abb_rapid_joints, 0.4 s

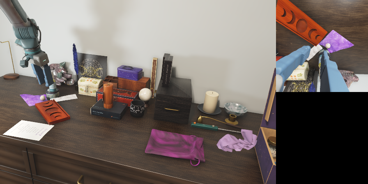R joints -21 58 72 -8 38 43, 720 249 893, 23 0 -97, 26 96 6, 36. Torso joints 244. Camera -84 -407 1286, 89 22 -41, 26 -96 5
MoveAbsJ [-21.5,58.3,71.9,-8.1,37.7,43.0], vmax, fine, tool0;
g_MoveTo 35.8;
Set_torso [243.9];

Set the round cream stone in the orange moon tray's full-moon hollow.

MoveAbsJ [-23.8,65.9,62.1,-8.5,39.8,45.6], vmax, fine, tool0;
